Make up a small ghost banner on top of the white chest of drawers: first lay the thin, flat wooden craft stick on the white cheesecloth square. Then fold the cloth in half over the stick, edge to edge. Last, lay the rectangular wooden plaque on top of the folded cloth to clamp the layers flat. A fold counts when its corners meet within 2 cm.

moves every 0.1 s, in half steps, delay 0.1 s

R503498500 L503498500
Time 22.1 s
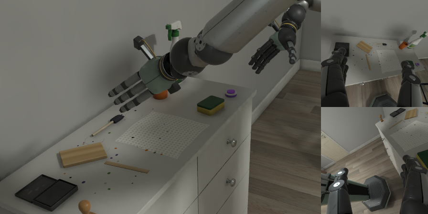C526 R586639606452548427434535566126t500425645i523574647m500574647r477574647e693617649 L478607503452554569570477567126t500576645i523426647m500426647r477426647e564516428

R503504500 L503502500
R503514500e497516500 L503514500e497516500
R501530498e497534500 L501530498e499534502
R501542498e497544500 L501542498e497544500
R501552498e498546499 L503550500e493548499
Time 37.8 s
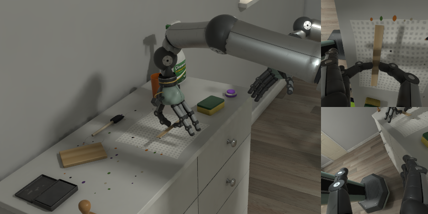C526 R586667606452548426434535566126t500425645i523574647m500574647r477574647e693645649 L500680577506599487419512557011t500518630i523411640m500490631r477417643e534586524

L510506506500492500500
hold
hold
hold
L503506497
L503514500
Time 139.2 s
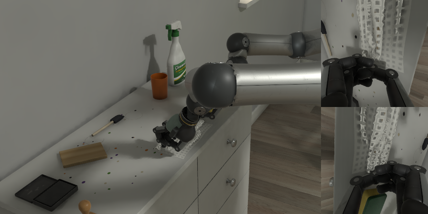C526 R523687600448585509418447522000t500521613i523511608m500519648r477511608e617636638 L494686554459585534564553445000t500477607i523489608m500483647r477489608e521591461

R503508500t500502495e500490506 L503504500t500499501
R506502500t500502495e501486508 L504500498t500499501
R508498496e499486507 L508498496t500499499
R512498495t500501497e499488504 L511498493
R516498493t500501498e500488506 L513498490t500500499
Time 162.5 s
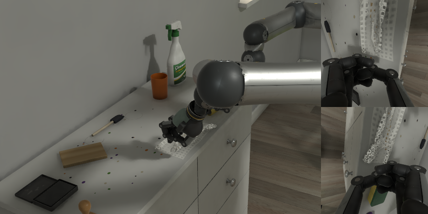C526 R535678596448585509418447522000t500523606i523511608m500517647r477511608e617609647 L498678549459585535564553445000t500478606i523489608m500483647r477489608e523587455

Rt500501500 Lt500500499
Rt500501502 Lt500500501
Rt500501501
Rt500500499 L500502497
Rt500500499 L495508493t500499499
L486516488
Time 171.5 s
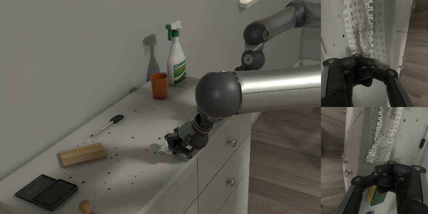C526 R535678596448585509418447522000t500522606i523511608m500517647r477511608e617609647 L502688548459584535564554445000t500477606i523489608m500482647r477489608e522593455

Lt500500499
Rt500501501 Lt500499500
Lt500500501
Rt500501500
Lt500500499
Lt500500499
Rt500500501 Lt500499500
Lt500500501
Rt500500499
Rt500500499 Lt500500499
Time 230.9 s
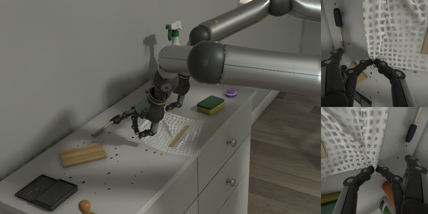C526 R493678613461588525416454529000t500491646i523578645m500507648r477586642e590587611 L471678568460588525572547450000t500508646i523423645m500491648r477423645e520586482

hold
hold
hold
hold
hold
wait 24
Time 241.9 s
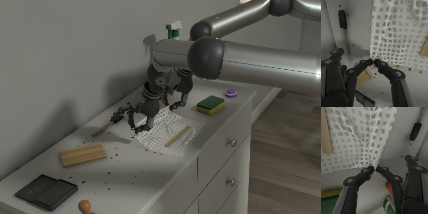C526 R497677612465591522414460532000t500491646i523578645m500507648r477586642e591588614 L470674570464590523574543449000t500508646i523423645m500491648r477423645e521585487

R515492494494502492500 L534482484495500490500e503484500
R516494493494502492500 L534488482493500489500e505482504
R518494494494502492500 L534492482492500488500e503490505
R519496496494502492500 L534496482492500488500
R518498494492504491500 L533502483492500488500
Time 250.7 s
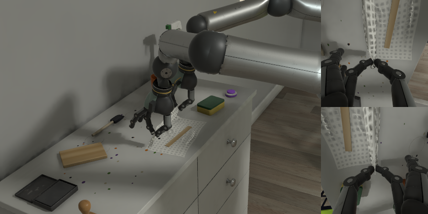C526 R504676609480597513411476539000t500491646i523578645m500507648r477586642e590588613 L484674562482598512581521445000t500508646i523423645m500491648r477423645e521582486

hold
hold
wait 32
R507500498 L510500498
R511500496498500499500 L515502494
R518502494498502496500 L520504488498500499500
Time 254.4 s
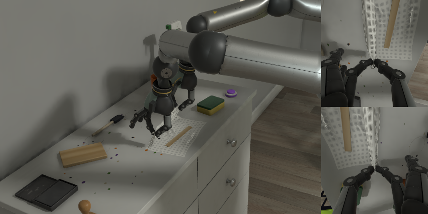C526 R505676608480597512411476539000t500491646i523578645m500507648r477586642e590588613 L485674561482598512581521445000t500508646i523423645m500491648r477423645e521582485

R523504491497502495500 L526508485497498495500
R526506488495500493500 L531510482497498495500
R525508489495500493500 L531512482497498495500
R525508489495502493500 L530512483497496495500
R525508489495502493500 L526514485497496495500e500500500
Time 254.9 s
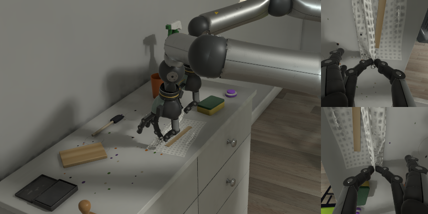C526 R510678606485599509410483541000t500491646i523578645m500507648r477586642e591589615 L492677557486599509582516445000t500508646i523423645m500491648r477423645e521584482

R519510493497502495500 L519512490497496495500e500500506
R512512495497502495500 L514512493497496495500e498512509
R507512498 L507514498498494496500e498514512
R503512500497500497500 L500514500500494497500
R500512503497500497500 L497512503
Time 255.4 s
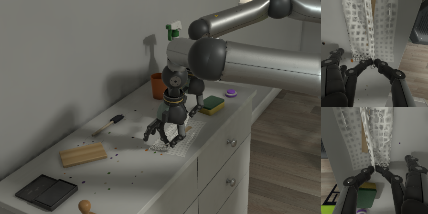C526 R513682604490599506410488543000t500491646i523578645m500507648r477586642e590591614 L495682555490599506585511449000t500508646i523423645m500491648r477423645e521585483

R499508504 L496508505500498500500
R499506504 L496506505500498500500
R499506502 L499506504500498500500
R499504502 L500504503
L499500502
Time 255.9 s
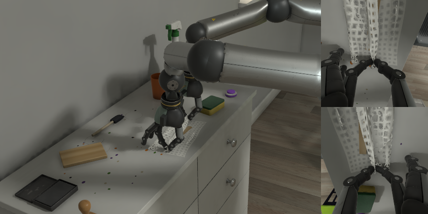C526 R512684604491599505410490543000t500491646i523578645m500507648r477586642e589593612 L494684556491599506586511451000t500508646i523423645m500491648r477423645e520586484

hold
hold
L504498501
hold
hold
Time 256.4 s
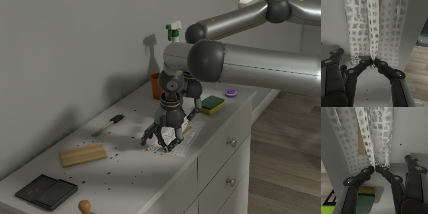C526 R512685605491599505410490543000t500491646i523578645m500507648r477586642e589593611 L493685556491599506586511451000t500508646i523423645m500491648r477423645e520587485

hold
hold
hold
hold
hold
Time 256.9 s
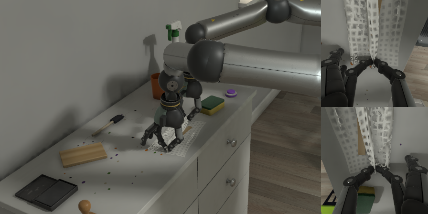C526 R512685605491599505410490543000t500491646i523578645m500507648r477586642e589593611 L493685556491599506586511451000t500508646i523423645m500491648r477423645e520587485

hold
hold
hold
L503498500
hold
hold
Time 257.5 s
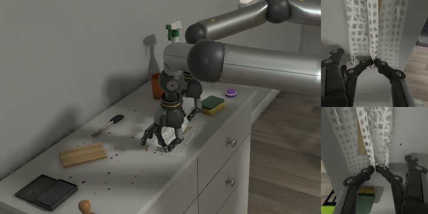C526 R512685605491599505410490543000t500491646i523578645m500507648r477586642e589593611 L493685556491599506586511451000t500508646i523423645m500491648r477423645e520587485

hold
hold
hold
L503498500
hold
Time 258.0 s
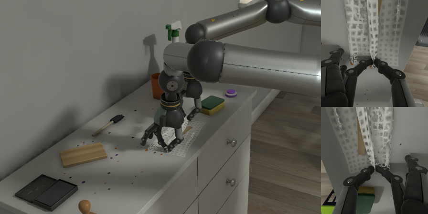C526 R512685605491599505410490543000t500491646i523578645m500507648r477586642e589593611 L493685556491599506586511451000t500508646i523423645m500491648r477423645e520587485

hold
hold
hold
hold
hold
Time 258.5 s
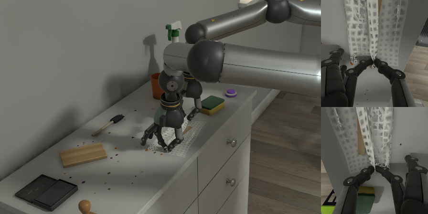C526 R512685605491599505410490543000t500491646i523578645m500507648r477586642e589593611 L493685556491599506586511451000t500508646i523423645m500491648r477423645e520587485

hold
hold
hold
hold
hold
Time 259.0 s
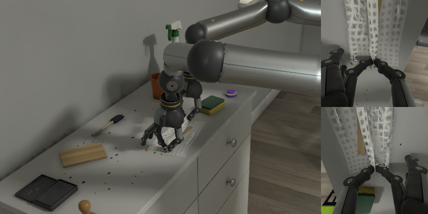C526 R512685605491599505410490543000t500491646i523578645m500507648r477586642e589593611 L493685556491599506586511451000t500508646i523423645m500491648r477423645e520587485

hold
hold
hold
hold
hold
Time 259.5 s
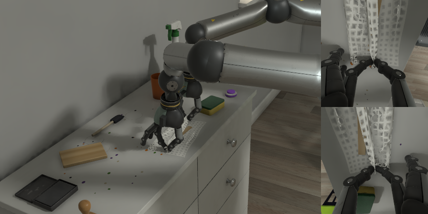C526 R512685605491599505410490543000t500491646i523578645m500507648r477586642e589593611 L493685556491599506586511451000t500508646i523423645m500491648r477423645e520587485

hold
hold
hold
hold
hold
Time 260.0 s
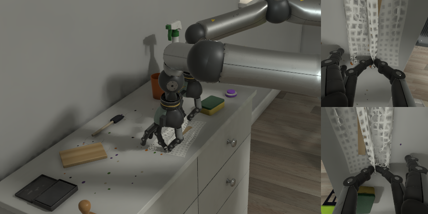C526 R512685605491599505410490543000t500491646i523578645m500507648r477586642e589593611 L493685556491599506586511451000t500508646i523423645m500491648r477423645e520587485

hold
hold
hold
hold
hold
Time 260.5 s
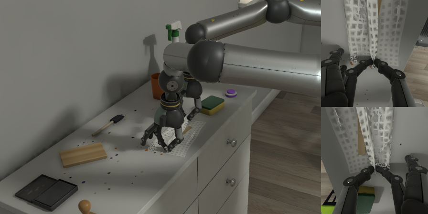C526 R512685605491599505410490543000t500491646i523578645m500507648r477586642e589593611 L493685556491599506586511451000t500508646i523423645m500491648r477423645e520587485

hold
hold
hold
hold
hold
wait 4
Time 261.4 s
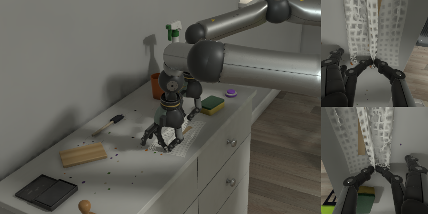C526 R512685605491599505410490543000t500491646i523578645m500507648r477586642e589593611 L493685556491599506586511451000t500508646i523423645m500491648r477423645e520587485

hold
hold
hold
hold
hold
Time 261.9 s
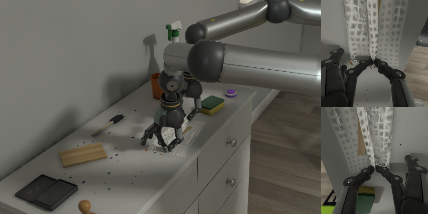C526 R512685605491599505410490543000t500491646i523578645m500507648r477586642e589593611 L493685556491599506586511451000t500508646i523423645m500491648r477423645e520587485

hold
hold
hold
hold
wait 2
R503498500 L506496500
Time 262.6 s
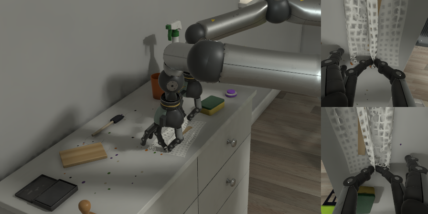C526 R512685605491599505410490543000t500491646i523578645m500507648r477586642e589593611 L493685556491599506586511451000t500508646i523423645m500491648r477423645e520587485

R502494501 L506494500
R499490502498500499500 L507490498498498499500
R495486503 L511486496
R493490502500500497500 L515488497498500499500
R493492502500500497500 L517490496498500499500
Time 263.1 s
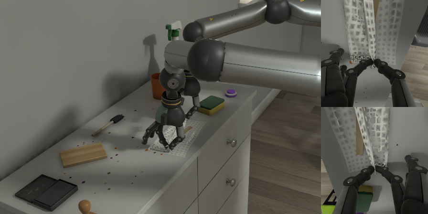C526 R510683605493600505410491543000t500491646i523578645m500507648r477586642e587593607 L495683555492600505587510451000t500508646i523423645m500491648r477423645e521586484

R492496504498500499500 L518494494498500499500
R492500506498500499500 L518498494498500499500
R496502502498500499500e490514460 L514502496498500496500
R499502502498500499500e492510467 L510504498
R503504503e495510478 L504506501498500499500
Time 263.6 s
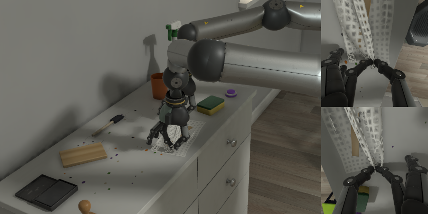C526 R507683606495600503410494543000t500491646i523578645m500507648r477586642e585595599 L498683554494600504587507451000t500508646i523423645m500491648r477423645e520586483

R507506501498500499500e496510486 L502506501498500499500
R507506501e498508490 L500506503
hold
R506498500
L503498500
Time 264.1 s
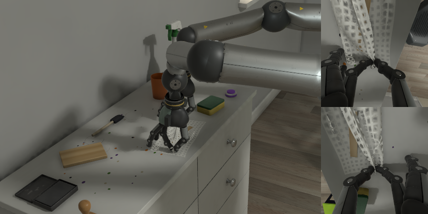C526 R507684606495600502410495543000t500491646i523578645m500507648r477586642e584596598 L498684555495600503587506451000t500508646i523423645m500491648r477423645e520586485

hold
hold
hold
L503498500
R510498501
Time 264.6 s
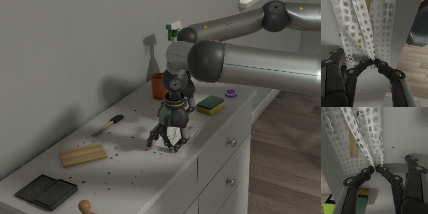C526 R507684606495600502410495543000t500491646i523578645m500507648r477586642e584596598 L498684555495600503587506451000t500508646i523423645m500491648r477423645e520586485

hold
hold
hold
hold
hold
hold
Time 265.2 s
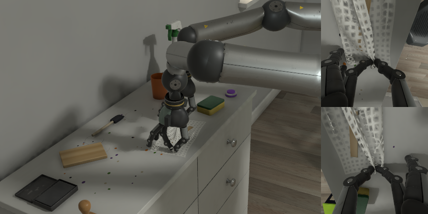C526 R507684606495600502410495543000t500491646i523578645m500507648r477586642e585596599 L498684555495600503587506451000t500508646i523423645m500491648r477423645e520586485

hold
hold
hold
hold
hold
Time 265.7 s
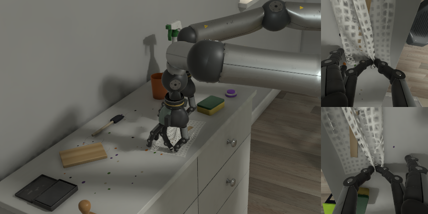C526 R507684606495600502410495543000t500491646i523578645m500507648r477586642e585596599 L498684555495600503587506451000t500508646i523423645m500491648r477423645e520586485

hold
hold
hold
hold
hold
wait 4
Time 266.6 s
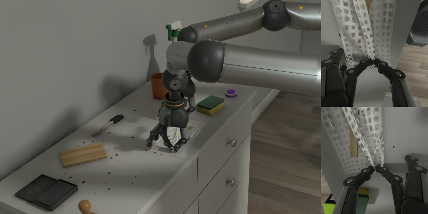C526 R507684606495600502410495543000t500491646i523578645m500507648r477586642e585596599 L498684555495600503587506451000t500508646i523423645m500491648r477423645e520586485

hold
hold
hold
hold
hold
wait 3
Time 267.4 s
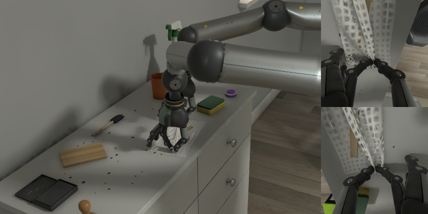C526 R507684606495600502410495543000t500491646i523578645m500507648r477586642e585596599 L498684555495600503587506451000t500508646i523423645m500491648r477423645e520586485

hold
hold
hold
hold
hold
hold
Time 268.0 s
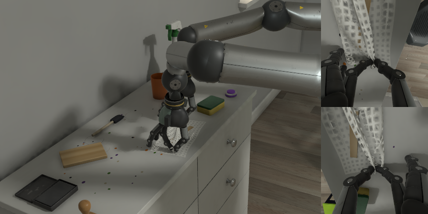C526 R507684606495600502410495543000t500491646i523578645m500507648r477586642e585596599 L498684555495600503587506451000t500508646i523423645m500491648r477423645e520586485

hold
hold
hold
hold
hold
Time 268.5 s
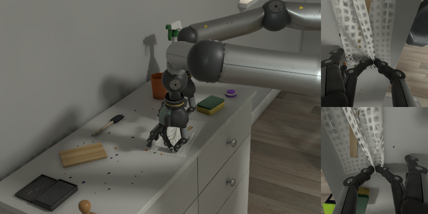C526 R507684606495600502410495543000t500491646i523578645m500507648r477586642e585596599 L498684555495600503587506451000t500508646i523423645m500491648r477423645e520586485

hold
Rm500484493r500501499 Li500499500m500515493r500499500
Rt500506497i500507496m500490495r500505497 Lt500495497i500493497m500510495r500493497
Rt500498498i500517490m500500497r500509494 Lt500504498i500486493m500501497r500484491
Rt500492499i500516490m500508499r500509493 Lt500509499i500484490m500494498r500481489
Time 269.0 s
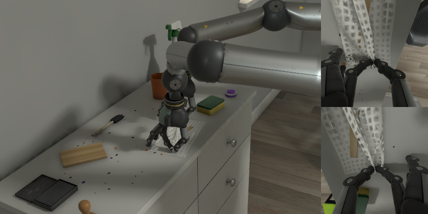C526 R507684606495600502410495543000t500491646i523585642m500508647r477591639e585596599 L498684555495600503587506451000t500508645i523416642m500491647r477416642e520586485

Rt500491499i500513491m500509499r500512490 Lt500510500i500487491m500493499r500484489
Rt500492500i500511492 Li500488491m500493501r500489492
Rt500496500i500509493r500510492 Lr500496496
Ri500505496m500501500 Li500494496
Rr500503497 Lr500496496
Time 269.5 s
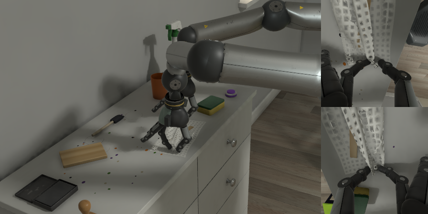C526 R507684606495600502410495543016t500482645i523602630m500516646r477602630e585596599 L498684555495600503587506451016t500518645i523398630m500484647r477402633e520586485

Lr500496496
Lr500496496
hold
R507496498 L503496500i500498498
hold
R507496501 L503494500r500496496
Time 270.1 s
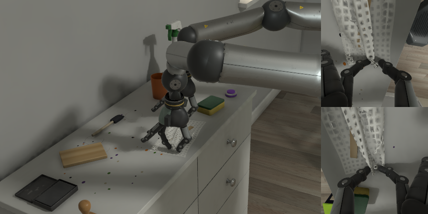C526 R507684606495600502410495543016t500482645i523603629m500516646r477603629e585595599 L498684554495600503587506451017t500518645i523399631m500484647r477402633e520586485

hold
hold
hold
Lr500496496
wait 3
R507492501 L504494501r500496496
R508484499 L504490501
R511474496 L503484500
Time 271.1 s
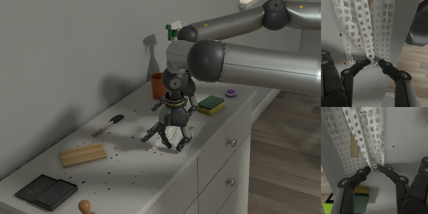C526 R507683606495600502410495543016t500482645i523603629m500516646r477603629e585594600 L498683555495600503587506451017t500518645i523399631m500484647r477403634e520586484

R515470494 L503478500
R522470490500500497500 L506472500498500499500r500496497
R529474485498500496500 L507470498497498497500
R534478479497500495500 L508474499498496496500
R537484478497500495500 L510478498497496495500r500496496
